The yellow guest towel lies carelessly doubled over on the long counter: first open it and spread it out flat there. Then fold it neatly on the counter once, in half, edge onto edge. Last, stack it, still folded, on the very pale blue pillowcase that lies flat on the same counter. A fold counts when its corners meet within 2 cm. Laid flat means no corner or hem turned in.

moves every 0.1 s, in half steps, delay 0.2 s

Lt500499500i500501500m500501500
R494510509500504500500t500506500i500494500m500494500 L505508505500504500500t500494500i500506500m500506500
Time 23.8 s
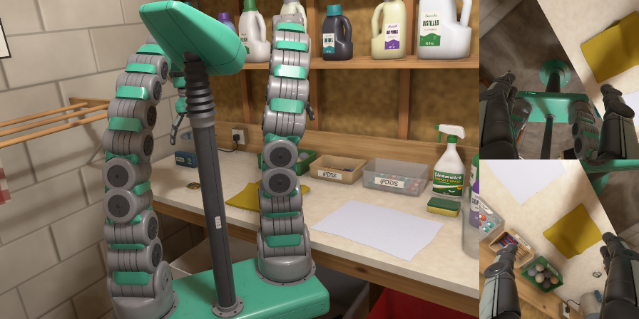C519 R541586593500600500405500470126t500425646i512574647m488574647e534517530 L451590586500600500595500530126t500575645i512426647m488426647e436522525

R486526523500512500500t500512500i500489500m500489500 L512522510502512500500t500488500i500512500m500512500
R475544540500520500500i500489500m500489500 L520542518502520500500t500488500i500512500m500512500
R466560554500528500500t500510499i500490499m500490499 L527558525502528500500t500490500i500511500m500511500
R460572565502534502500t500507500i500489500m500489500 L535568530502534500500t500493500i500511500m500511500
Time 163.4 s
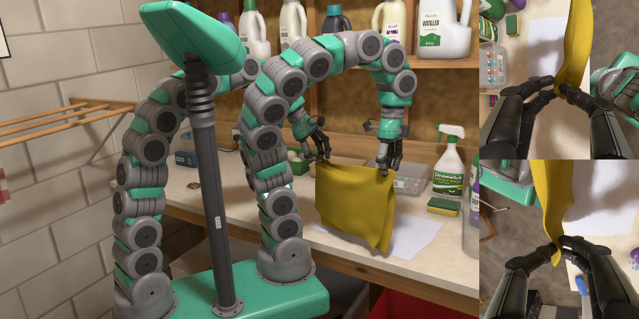C519 R594605501488599489570516569000t500491643i512507644m488507644e542523492 L556605539544590494435527429001t500508642i512485644m488495648e472531510

hold
hold
hold
hold
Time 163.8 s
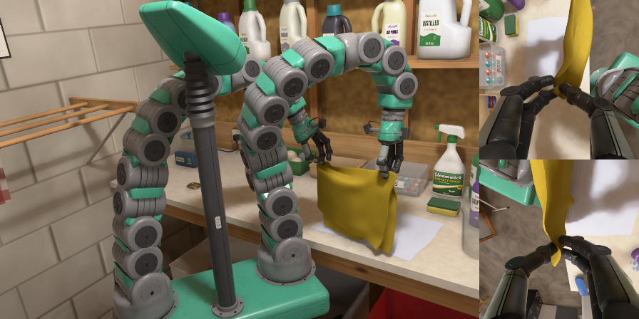C519 R594606501489599488570516569000t500491643i512507644m488507644e542523493 L556605538544590494435527429001t500508642i512485644m488495648e473532510

hold
hold
hold
hold
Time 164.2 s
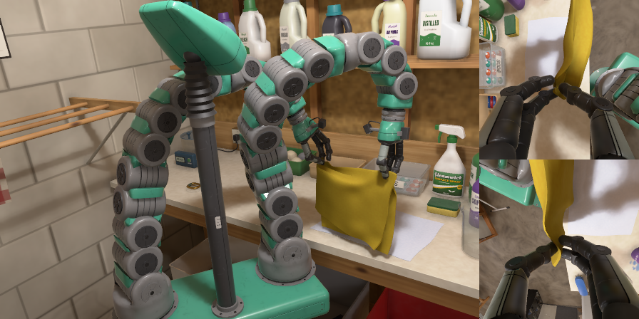C519 R594606501489599488570516569000t500491643i512507644m488507644e542523493 L556606538544590494435527429001t500508642i512485644m488495648e473532510

hold
hold
hold
hold
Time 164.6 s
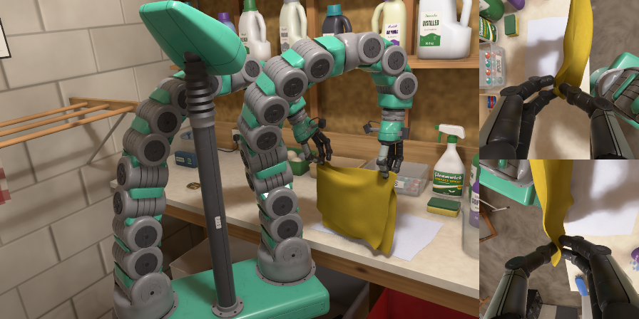C519 R594606501489599488570516569000t500491643i512507644m488507644e542523493 L556606538544590494435527429001t500508642i512485644m488495648e473532510

hold
hold
hold
hold
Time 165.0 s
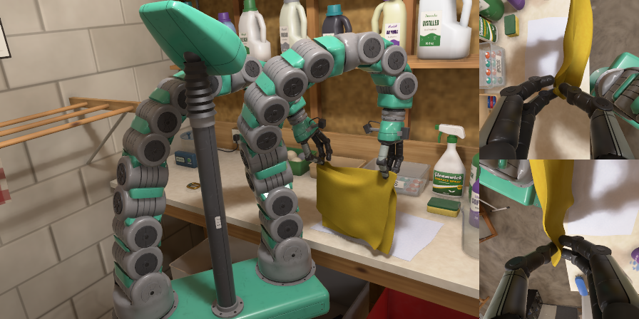C519 R594606501489599488570516569000t500491643i512507644m488507644e542523493 L556605538544590494435527429001t500508642i512485644m488495648e473532510

hold
R497506496 L495508497
R494514493 L493514495
R494514493 L495514495
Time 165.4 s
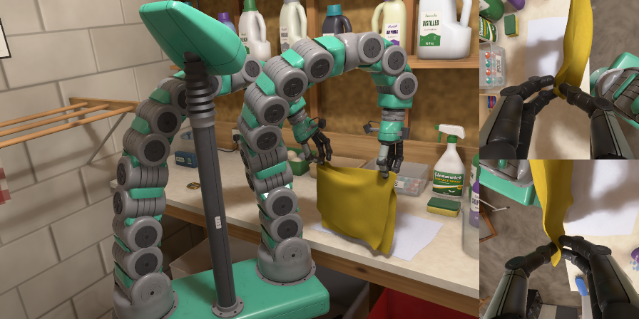C519 R593606501489599488570516569000t500491643i512507644m488507644e542523492 L556606538544590494435527429001t500508642i512485644m488495648e472532510

R497510496 L497514496
R502506500 L502514500
R502504502 L507516503
L507518505
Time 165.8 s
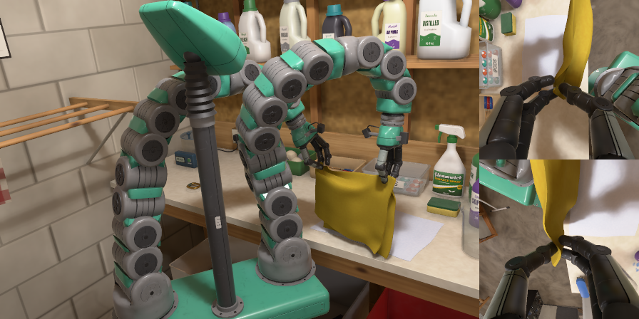C519 R593609500489599488570516569000t500491643i512507644m488507644e542524492 L555610537544590494435527429001t500508642i512485644m488495648e472532509

R502500502 L507518505
L505518503
L502518500
L502516498
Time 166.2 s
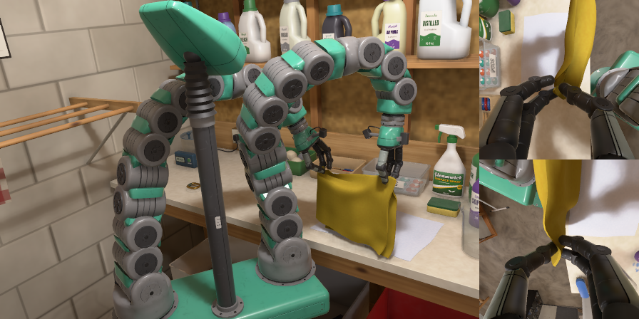C519 R593609500489599488570516569000t500491643i512507644m488507644e542524492 L557614538544590494435527429001t500508642i512485644m488495648e474534511

L502512498
hold
hold
hold
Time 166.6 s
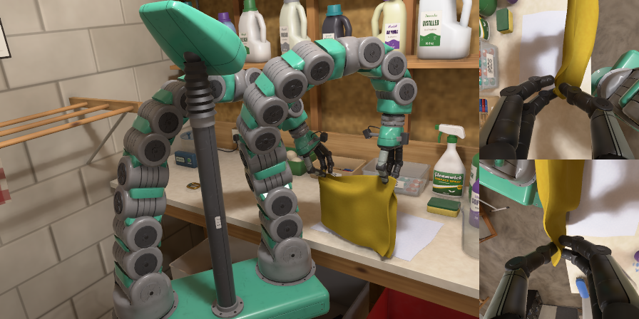C519 R593609500489599488570516569000t500491643i512507644m488507644e542524492 L557616538544590494435527429001t500508642i512485644m488495648e475535511

hold
hold
hold
hold
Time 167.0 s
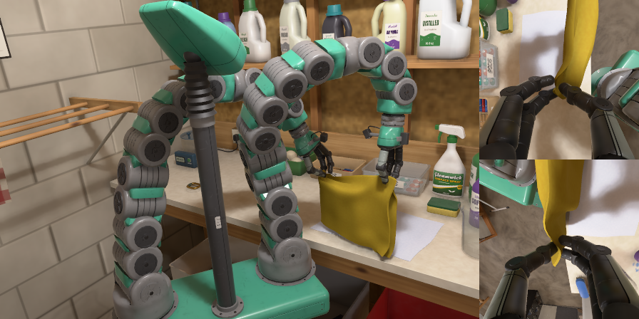C519 R593609500489599488570516569000t500491643i512507644m488507644e542524492 L557616538544590494435527429001t500508642i512485644m488495648e475535511

hold
hold
hold
hold
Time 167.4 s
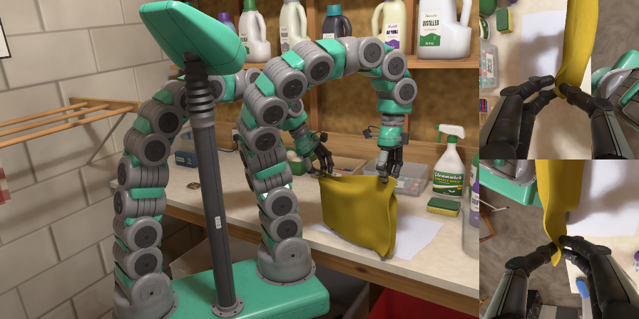C519 R593609500489599488570516569000t500491643i512507644m488507644e542524492 L557616538544590494435527429001t500508642i512485644m488495648e475535511

hold
hold
hold
hold
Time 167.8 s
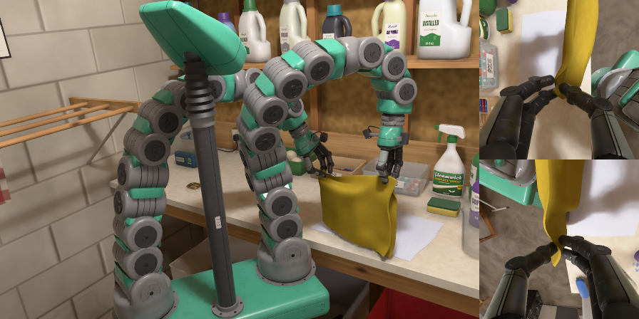C519 R593609500489599488570516569000t500491643i512507644m488507644e542524492 L557616538544590494435527429001t500508642i512485644m488495648e475535511

hold
hold
hold
hold
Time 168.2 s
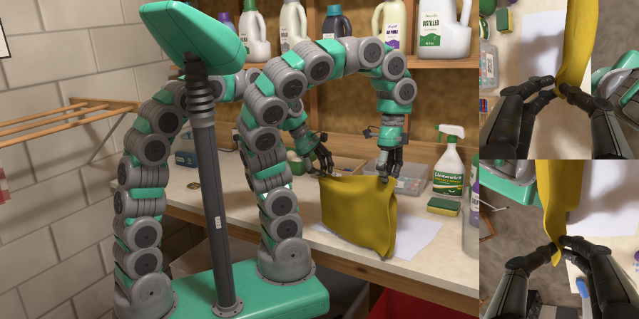C519 R593609500489599488570516569000t500491643i512507644m488507644e542524492 L557616538544590494435527429001t500508642i512485644m488495648e475535511

R507500496 L504502497498500498500
R513498493 L509502494495500495500
R515498493 L513502491
R517500493 L514500489
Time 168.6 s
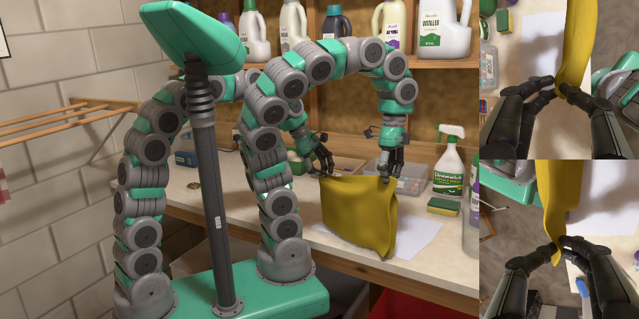C519 R594609500489599488570516569000t500491643i512507644m488507644e544524491 L558617537546589492436527428001t500508642i512485644m488495648e474535512

R519500492 L514500489
R519500492 L515502491
R515500493 L513502491
R513502493 L511502492
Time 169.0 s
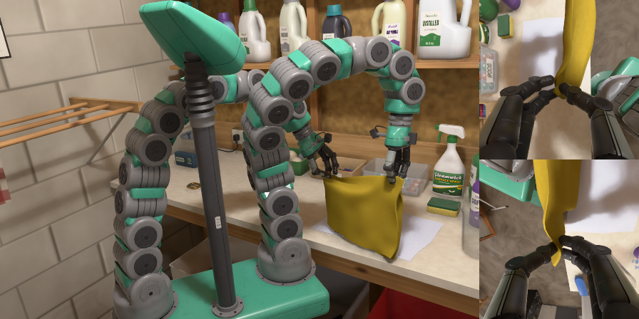C519 R598609498489599489570516569000t500491643i512507644m488507644e547525491 L561617535546588492436527428001t500508642i512485644m488495648e477536510

hold
R502500500
L500500500
hold
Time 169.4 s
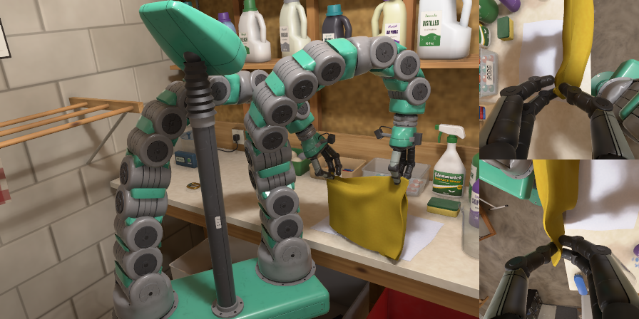C519 R600609497489599489570516569000t500491643i512507644m488507644e549525491 L563617534546588492436527428001t500508642i512485644m488495648e478536510

hold
hold
hold
hold
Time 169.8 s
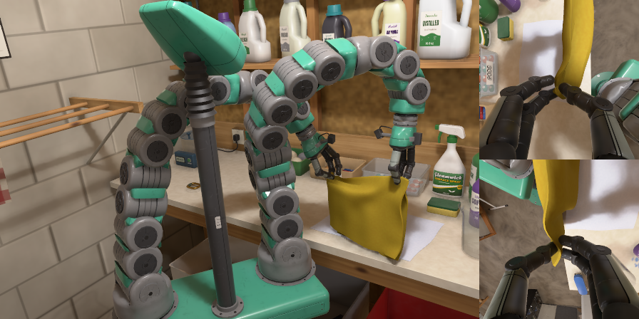C519 R600609497489599488570516569000t500491643i512507644m488507644e549525491 L563617534546588492436527428001t500508642i512485644m488495648e478536510

hold
hold
hold
hold
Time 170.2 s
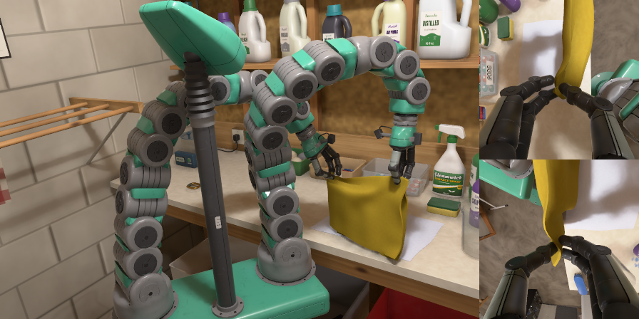C519 R600609497489599488570516569000t500491643i512507644m488507644e549525491 L563617534546588492436527428001t500508642i512485644m488495648e478536510

R496490501 L496480501500500502500
R491480504 L490462502503500504500
R481476508 L484458503505500503500
R476478511 L483462506
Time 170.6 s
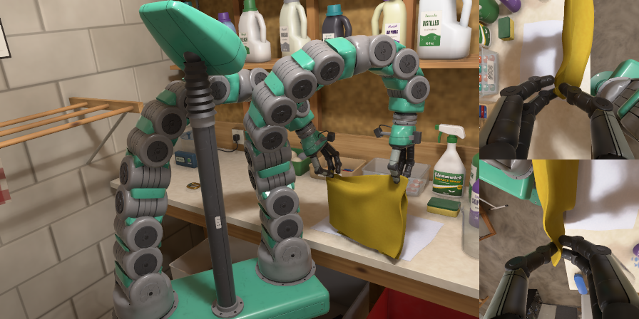C519 R599607498489599488570516569000t500491643i512507644m488507644e547524491 L562613534545589493436527428001t500508642i512485644m488495648e477535508

R475486515 L484472509
R473492520 L485484509
R472494522 L485492507
R471494520 L487496507
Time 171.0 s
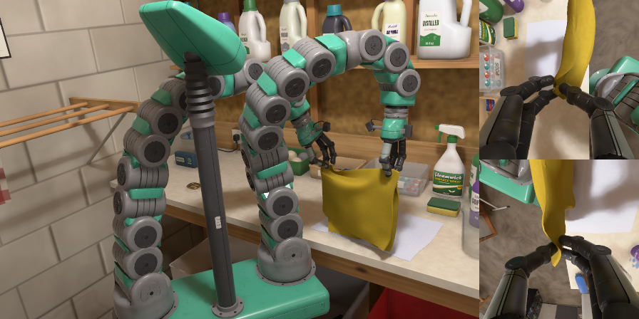C519 R593604501489599488570516569000t500491643i512507644m488507644e542522492 L558607536545589494436527428000t500508642i512485644m488495648e474532508

R473496520 L487498509
R477498519 L489500508500500502500
R486500511
Re497498507 L498500500
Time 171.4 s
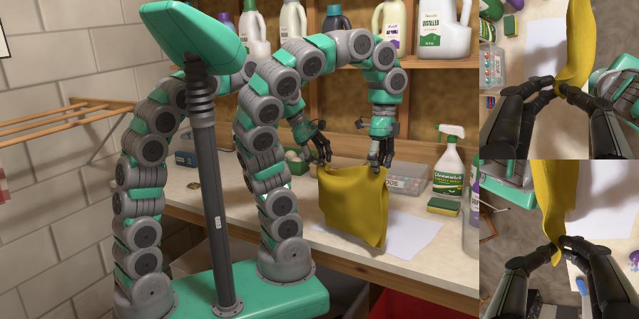C519 R587603505489599488570516570000t500491643i512507644m488507644e536522494 L555606537544590494436527428000t500508642i512485644m488495648e472531509

hold
hold
hold
hold
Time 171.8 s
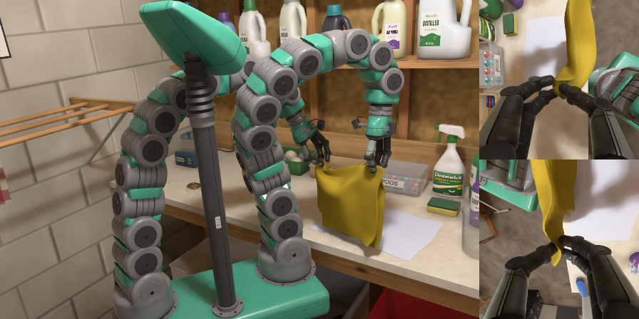C519 R587603506489599488570516569000t500491643i512507644m488507644e536522495 L555606537544590494436527428000t500508642i512485644m488495648e472531508

hold
hold
hold
hold
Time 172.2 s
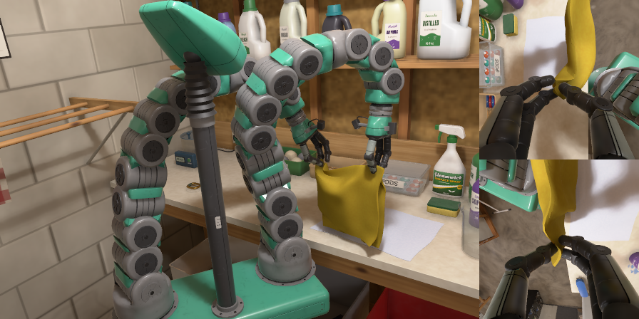C519 R587603506489599488570516569000t500491643i512507644m488507644e536522495 L555606537544590494436527428000t500508642i512485644m488495648e472531508

hold
hold
hold
hold
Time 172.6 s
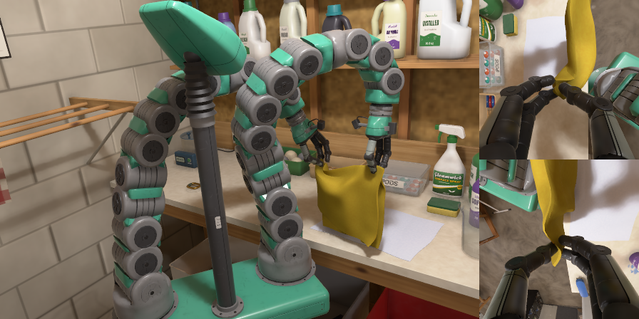C519 R587603506489599488570516569000t500491643i512507644m488507644e536522495 L555606537544590494436527428000t500508642i512485644m488495648e472531508

hold
hold
hold
hold
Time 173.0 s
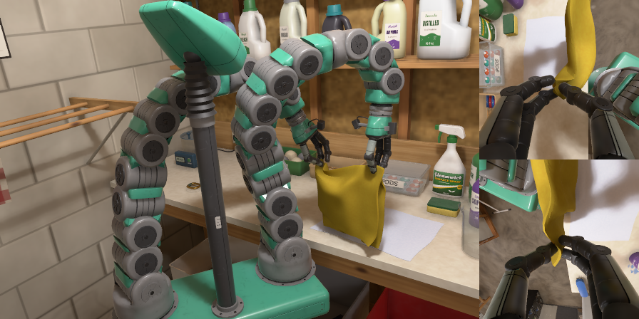C519 R587603506489599488570516569000t500491643i512507644m488507644e536522495 L555606537544590494436527428000t500508642i512485644m488495648e472531508

hold
hold
hold
hold
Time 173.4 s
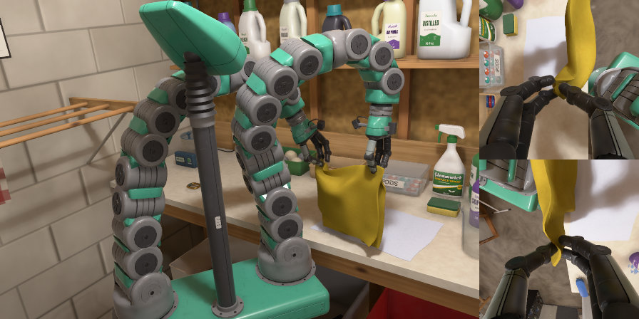C519 R587603506489599488570516569000t500491643i512507644m488507644e536522495 L555606537544590494436527428000t500508642i512485644m488495648e472531508

hold
hold
R510502480502500500500 L497500495
R521508461504500497500 L494500491
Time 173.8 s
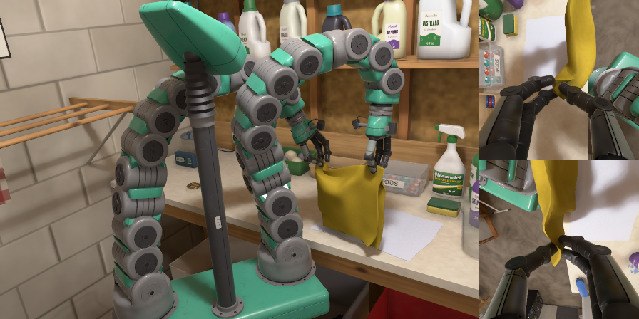C519 R587603506489599488570516569000t500491643i512507644m488507644e536522495 L555606537544590494436527428000t500508642i512485644m488495648e472531508

R525518464504500497500 L494502493
R524528477503500495500 L500508498
R517534493505500495500 L507520505
R511534506505500495500 L513528512
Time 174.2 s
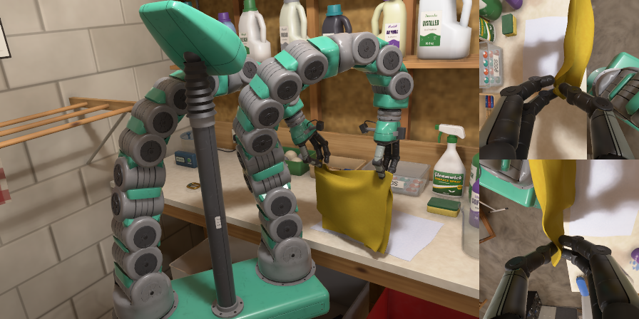C519 R592607499491599491570513570000t500491643i512507644m488507644e539524489 L554607536544590494436527428000t500508642i512485644m488495648e471531507

R520532520503500493500 L521530522
R529528531503500495500 L531526533502500502500
R538522539505500495500 L541520541
R546516544505500493500 L548516547502500502500
